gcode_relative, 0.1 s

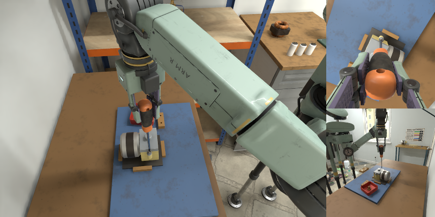R 674 -101 260, 0 0 -100, 95 31 0, 31. Camera 710 239 632, -16 -67 -73, -97 23 0

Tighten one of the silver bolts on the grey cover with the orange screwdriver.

G91 G1 X1.1 Y0.8 Z-0.2 A-0.1 B-0.2 C12.2 S20.0
